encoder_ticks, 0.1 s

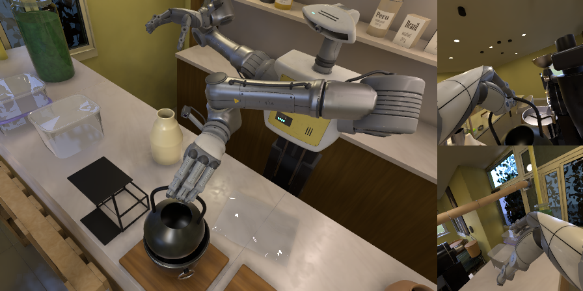R joints -43 79 105 141 -107 93 -74, 331 -472 387, 85 6 -53, 25 -92 29, 104, tips 9 -10 133, 25 112 135, 7 113 135, -11 113 131. L joints 121 29 -95 91 -139 96 -51, 725 -27 308, 77 5 -63, -52 -51 -68, 0, tips 18 -47 132, 25 -53 135, 6 -49 131, -11 -48 130. Torso joints 830. Camera 946 195 734, -62 -39 -68, -61 78 11
1561,2942,3245,3653,825,3105,1205,104,9,-10,133,25,112,135,7,113,135,-11,113,131,3420,2376,962,3084,465,3143,1465,0,18,-47,132,25,-53,135,6,-49,131,-11,-48,130,830

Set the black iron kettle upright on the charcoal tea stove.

1561,2943,3246,3652,826,3105,1205,104,9,-10,133,25,112,135,7,113,135,-11,113,131,3416,2371,960,3075,463,3138,1462,1,17,-56,129,23,-46,132,6,-48,131,-11,-47,129,830
